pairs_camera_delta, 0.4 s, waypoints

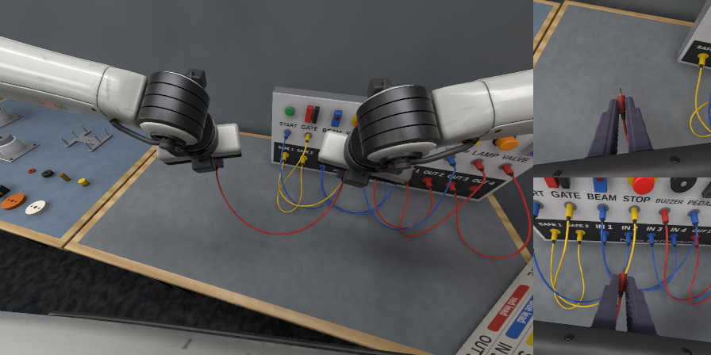R 182 -9 439, 21 16 96, 93 28 -25, 12. L -124 -35 461, -10 14 98, 98 -13 12, 12. Base. Head 6 50. Camera 508, 0 -65 -76

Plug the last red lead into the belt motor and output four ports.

R: position x=+9 y=-4 z=+2 rotation rx=+0.0 ry=-1.6 rz=-1.9 grip=-12 | L: position x=+10 y=+0 z=+0 rotation rx=+0.0 ry=+1.6 rz=+1.5 grip=-11 | base forward=+0 left=+0 turn_left=+0.0
